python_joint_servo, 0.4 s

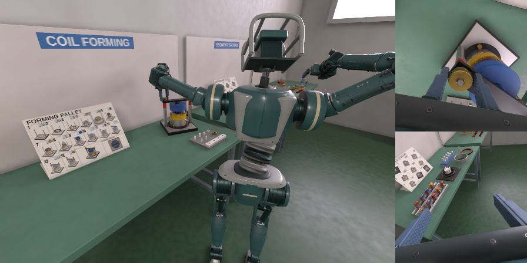R joints 33 138 -4 133 -78 34 48, 403 -321 445, 89 0 -47, 1 -100 0, 110. L joints -8 109 3 73 -70 91 46, 369 618 244, 1 0 -100, 88 -48 1, 43. Torso joints 365. Base. Camera -817 103 599, 88 20 -43, 23 -97 2
right.servo_j([0.579, 2.409, -0.070, 2.327, -1.365, 0.591, 0.843])
right.gripper.move(0.110)
left.servo_j([-0.134, 1.907, 0.056, 1.268, -1.226, 1.585, 0.804])
left.gripper.move(0.043)
torso.move(0.365)
base.move(0.000, 0.000, 0.000)

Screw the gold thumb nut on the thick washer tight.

right.servo_j([0.579, 2.409, -0.071, 2.328, -1.366, 0.591, 0.843])
left.servo_j([-0.155, 1.976, -0.022, 1.255, -1.127, 1.532, 1.623])
